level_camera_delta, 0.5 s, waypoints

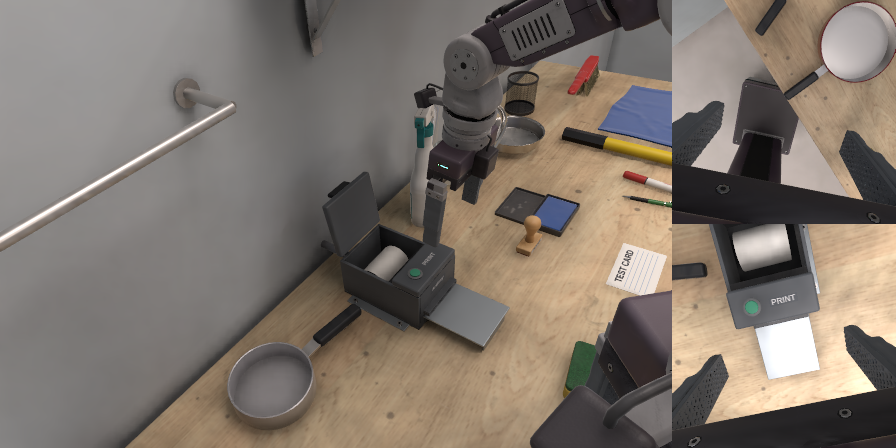R 122 519 621, -9 99 6, 63 1 78, 110. L 131 320 95, 0 100 0, -11 0 99, 110. Camera 740, -7 64 77, 99 11 0

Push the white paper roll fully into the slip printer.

done
